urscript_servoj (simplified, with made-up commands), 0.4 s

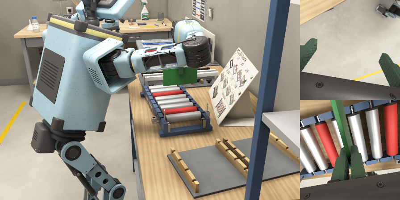R joints 131 56 -95 120 -75 94 90, 410 -250 214, 1 0 -100, -44 -90 0, 6. L joints 123 69 -74 123 109 -110 -12, 370 328 264, 0 0 -100, -93 -36 0, 110. Torso joints 447. Base. Camera -532 -1278 682, 54 74 -41, 80 -60 -2
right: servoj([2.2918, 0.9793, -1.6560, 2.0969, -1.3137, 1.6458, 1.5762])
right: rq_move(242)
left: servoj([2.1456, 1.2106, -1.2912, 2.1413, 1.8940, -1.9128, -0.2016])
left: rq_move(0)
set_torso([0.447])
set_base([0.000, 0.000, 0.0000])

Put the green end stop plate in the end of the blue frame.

right: servoj([2.3262, 1.3060, -1.6423, 2.2603, -1.3013, 1.7330, 1.4216])
right: rq_move(254)
left: servoj([2.1442, 1.2109, -1.2923, 2.1419, 1.8926, -1.9124, -0.2016])
set_base([0.000, 0.000, -0.0002])
